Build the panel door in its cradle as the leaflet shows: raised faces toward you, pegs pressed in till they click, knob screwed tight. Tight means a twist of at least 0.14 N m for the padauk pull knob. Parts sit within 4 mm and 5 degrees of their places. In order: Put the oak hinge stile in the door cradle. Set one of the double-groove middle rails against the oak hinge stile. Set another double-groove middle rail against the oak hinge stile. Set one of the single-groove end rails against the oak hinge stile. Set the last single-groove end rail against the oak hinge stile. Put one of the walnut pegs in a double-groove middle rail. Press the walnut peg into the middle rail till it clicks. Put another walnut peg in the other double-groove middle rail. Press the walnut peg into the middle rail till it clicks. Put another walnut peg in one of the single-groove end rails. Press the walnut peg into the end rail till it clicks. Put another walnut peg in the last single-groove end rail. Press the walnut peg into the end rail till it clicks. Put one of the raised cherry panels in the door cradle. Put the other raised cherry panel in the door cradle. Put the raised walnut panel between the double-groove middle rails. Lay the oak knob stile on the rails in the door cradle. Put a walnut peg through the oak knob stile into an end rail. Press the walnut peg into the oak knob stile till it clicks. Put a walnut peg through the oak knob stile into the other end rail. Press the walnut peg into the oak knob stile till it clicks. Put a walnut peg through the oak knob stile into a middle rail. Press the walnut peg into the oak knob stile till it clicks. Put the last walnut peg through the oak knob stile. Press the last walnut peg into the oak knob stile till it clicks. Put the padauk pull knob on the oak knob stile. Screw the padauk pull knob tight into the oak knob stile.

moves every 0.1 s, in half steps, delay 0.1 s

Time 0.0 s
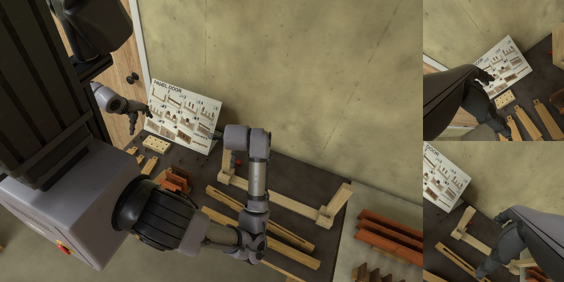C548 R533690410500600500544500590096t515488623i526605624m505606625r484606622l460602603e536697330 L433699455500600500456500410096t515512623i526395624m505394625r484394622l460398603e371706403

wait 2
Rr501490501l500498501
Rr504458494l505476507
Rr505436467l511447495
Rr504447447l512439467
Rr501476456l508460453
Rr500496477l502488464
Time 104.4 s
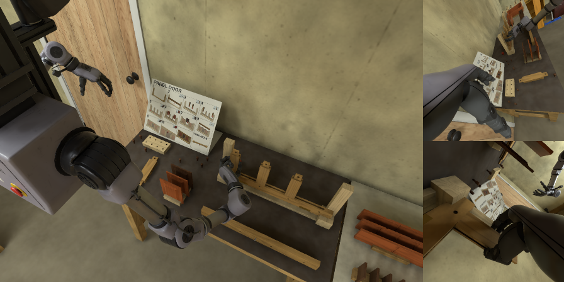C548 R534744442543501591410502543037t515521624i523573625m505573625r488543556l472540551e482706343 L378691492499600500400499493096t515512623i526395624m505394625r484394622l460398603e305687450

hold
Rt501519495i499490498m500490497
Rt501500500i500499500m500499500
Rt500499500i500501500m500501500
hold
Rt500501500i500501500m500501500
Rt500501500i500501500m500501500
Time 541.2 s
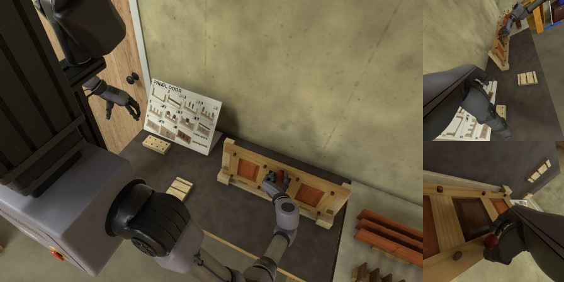C548 R578727412544500590440574530039t515520624i523574625m505574626r489540566l473538559e532697294 L416691456499600500400499492096t515512623i526395624m505394625r484394622l460398603e344687414

R498498500464498430500
R500500500464498432500m500499499
R504498500471500442500t500503500i500496500m500495499
R506498498482502463500t500507500i499493500m500492500
R502500498489500481500t500510500i499490500m500490500
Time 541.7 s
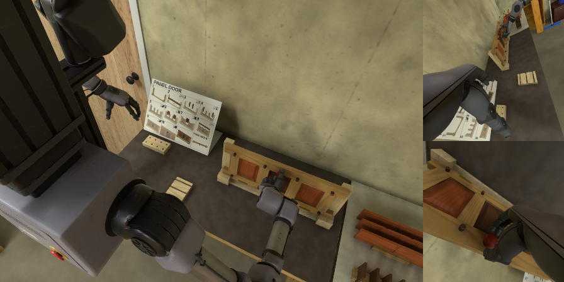C548 R578726412544499590494600503035t515521624i523572625m505571625r489540566l473538559e534695294 L416691456499600500400499492096t515512623i526395624m505394625r484394622l460398603e344687414

R500500500t500510500i500495500m500495500
Rt500500501i500495500m500500499
R500500500500500500500t501506498i500496499m500495498
Rt502520493i499489496m500487495r500501498l500500498
Rt503531487i499484494m500483493r500500497
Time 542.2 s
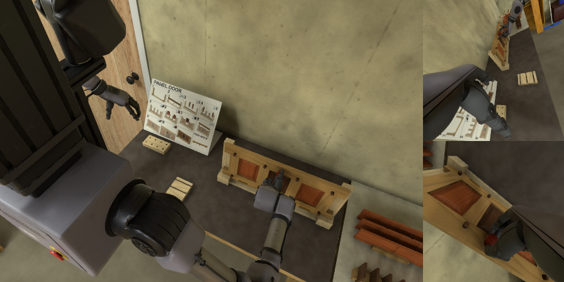C548 R578726411544500590499600500024t515527625i522565626m505566625r489540566l473538559e534695294 L416691456499600500400499492096t515512623i526395624m505394625r484394622l460398603e344687414

R498500502505500512500t502525491i499487496m500486495l500500497
R498502502512500529500r500500497
R498502500521500547500r500500497l500500498
R498502500530500562500t503525491i499488496m500487495l500500498
R500502500534500570500t503528489i499487495m500485494r500500497l500500498
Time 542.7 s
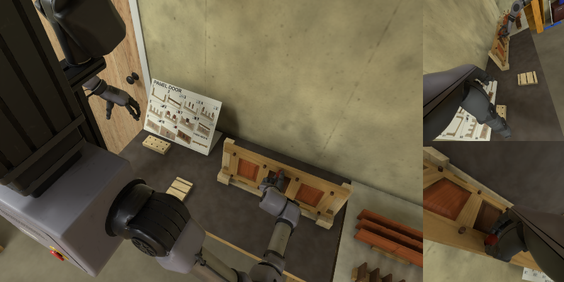C548 R578726412544501590473596512021t515528624i522564625m505565625r489540561l473538556e534694293 L416691456499600500400499492096t515512623i526395624m505394625r484394622l460398603e344687414

R500502500538502574500t504532487i499485495m500484493l500500498
R500502500539502578500t504535485i499483494m500482492r500501497l500501498
R498502500541502585500l500501498
R498500502545502589500r500501498l500501498
R498500502547502593500r500501499
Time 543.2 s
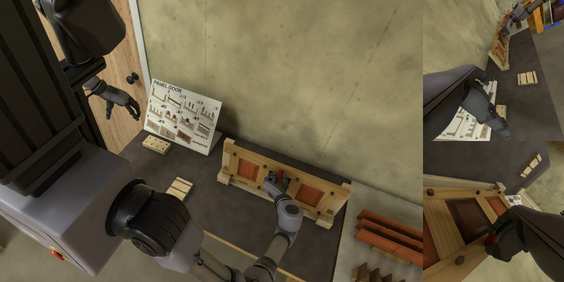C548 R578727412544502590418542539021t514529624i522564625m505565625r488541557l473538553e529699297 L416691456499600500400499492096t515512623i526395624m505394625r484394622l460398603e344687414

R500500502547502591500
R500500502547502591500t505534485r500502499l500501499
R498500502545502591500
R498498502545502593500
R500498502544502595500
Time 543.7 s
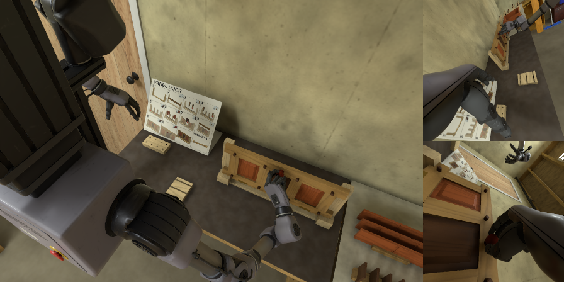C548 R577727412543500590429439535021t515529624i522564625m505565625r488543556l472540551e520707315 L416691456499600500400499492096t515512623i526395624m505394625r484394622l460398603e344687414

R500498502543502591500
R500498502545502593500
R500500500545502591500
R500498500545502593500
R500498500543502593500
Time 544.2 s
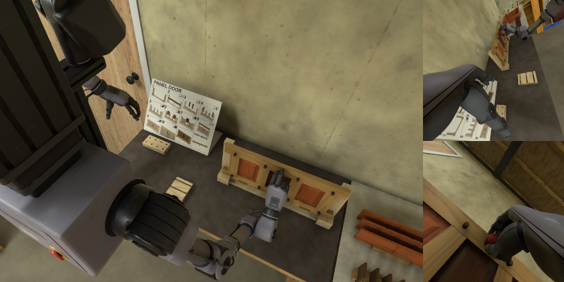C548 R577726412544500590497400501021t515529624i522564625m505565625r488543556l472540551e510710323 L416691456499600500400499492096t515512623i526395624m505394625r484394622l460398603e344687414

R500500500543502593500
R502500500543502593500
R502500498541502589500
R502500498537500582500
R502502498536500574500
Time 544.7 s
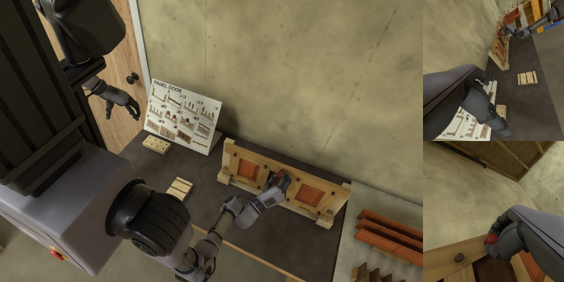C548 R578726412544500590575446463021t516529624i522564625m505565625r488543556l472540551e495714316 L416691456499600500400499492096t515512623i526395624m505394625r484394622l460398603e344687414

R502502498532500570500
R502502500532500570500
R502502498532500570500
R502502498532498570500
R502502498532498568500
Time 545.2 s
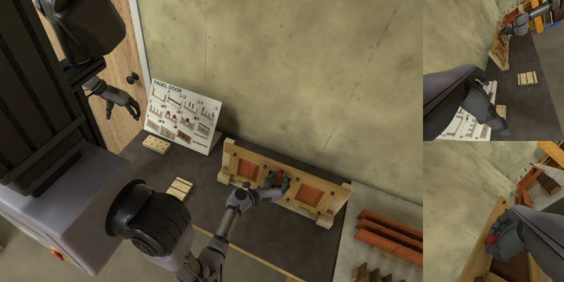C548 R578726412545500589589509456021t516529624i522564625m505565625r488543556l472540551e501713308 L416691456499600500400499493096t515512623i526395624m505394625r484394622l460398603e344687414

R502502500527498558500t502521493i499490497m500488496
R502502500518498541500t500504499i500498499m500498499
R500502500509498523500t500499500i500501500m500501500
R500502500503500510500
Rt501500500i500501500
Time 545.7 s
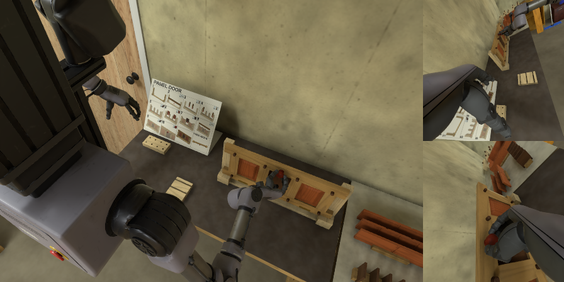C548 R578726412544500590578550462024t515527624i522565625m505567626r488543556l472540551e512709302 L416691456499600500400499492096t515512623i526395624m505394625r484394622l460398603e344687414

Rt500500499m500501500
Rt500497500i500504500m500504500
R500500500496500494500t499493500i501508500m500508500r500498504l500499503
R500500500489500477500t499492501i501509500m500506500r500497506l500499504
R498500500480500459500t500496500i500505500r500498507l500499504
R498500500471500440500t500499500i500501500r500499506l500499505
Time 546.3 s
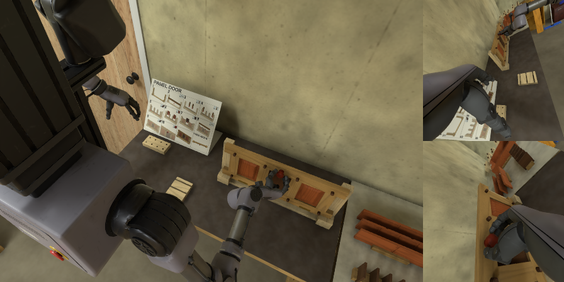C548 R578726412544500590581543460038t515520624i523573625m505574626r488542559l473539553e510710303 L416691456499600500400499492096t515512623i526395624m505394625r484394622l460398603e344687414

R500500500466500428500r500499504l500499504
R498500500466500426500r500499503l500499504
R498502500466500426500
R498502502466502430500r500500501
R498500502466502428500
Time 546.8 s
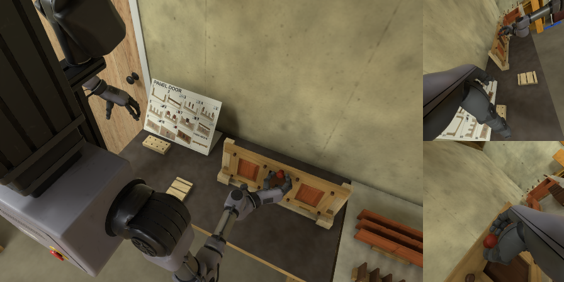C548 R578726412543501590585467459040t515519624i523574625m505574626r489540566l473537559e496714313 L416691456499600500400499492096t515512623i526395624m505394625r484394622l460398603e344687414

R498498502466500426500
R498498502466500424500
R498500502461500414500
R498500502456498403500
R500500500454498399500
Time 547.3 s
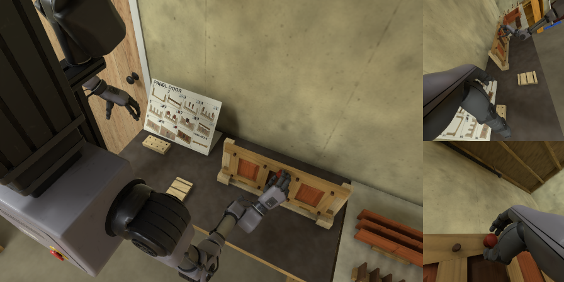C548 R578726412545501589543412480040t515519624i523574625m505574626r489540566l473537559e500713320 L416691456499600500400499492096t515512623i526395624m505394625r484394622l460398603e344687414

R502502500452498397500
R502502500452498397500
R502500498452498399500
R502500498450498397500
R502500498452498399500
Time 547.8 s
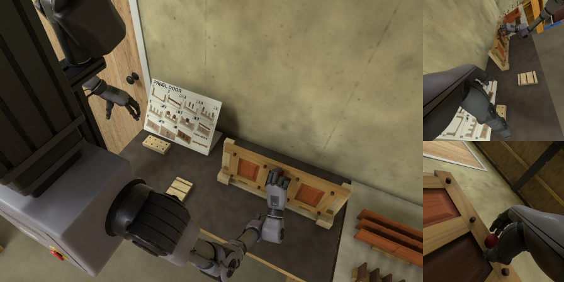C548 R577727412545501589452416525040t515519624i523574625m505574626r489540566l473537559e515708320 L416691456499600500400499492096t515512623i526395624m505394625r484394622l460398603e344687414

R502500498450496397500
R502500496450496397500
R502498496452498397500
R502498498452498397500
R502498498450498397500
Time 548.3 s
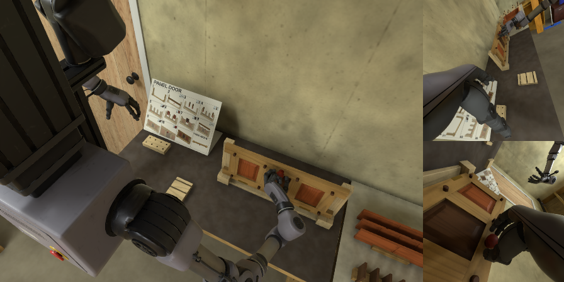C548 R578727412545500590411505545040t515519624i523574625m505574626r489540566l473537559e525703304 L416691456499600500400499492096t515512623i526395624m505394625r484394622l460398603e344687414

R502496498452498403500
R502496498459498415500
R500496498462498424500
R498498500464498430500
R500500500464500430500
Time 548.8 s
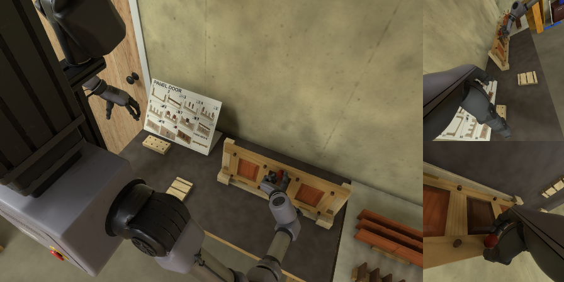C548 R578727412544500590453585523040t515519624i523574625m505574626r489540566l473537559e533696294 L416691456499600500400499492096t515512623i526395624m505394625r484394622l460398603e344687414

R502500500470500438500t500502500i500498500m500496499
R504498498479500457500t500506500i499494500m500493499
R504498498487500475500t500509500i499491500m500490500
R502500500494500492500t500511500i499489500m500490500
Ri500495500m500499500
